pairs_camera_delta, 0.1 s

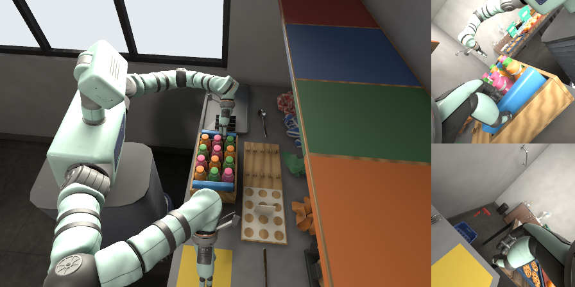R -21 348 623, -2 73 68, -8 68 -73, 11, tips 13 27 105, 18 51 105, 3 52 105. L 30 -38 1021, -2 77 64, 7 -64 77, 14, tips 10 -30 103, 17 -57 105, 3 -57 106. Base. Camera 1645, 1 -63 -77

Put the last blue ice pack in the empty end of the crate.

R: position x=+0 y=+0 z=+0 grip=-1 thumb thumb_x=+0 thumb_y=+0 thumb_z=+0 index index_x=+0 index_y=+0 index_z=-1 | L: position x=+0 y=+0 z=+0 rotation rx=-0.1 ry=-0.1 rz=+0.1 grip=-1 thumb thumb_x=+0 thumb_y=+1 thumb_z=+0 index index_x=+0 index_y=-1 index_z=+0 middle middle_x=+0 middle_y=-1 middle_z=+0 | base forward=+0 left=+0 turn_left=+0.0
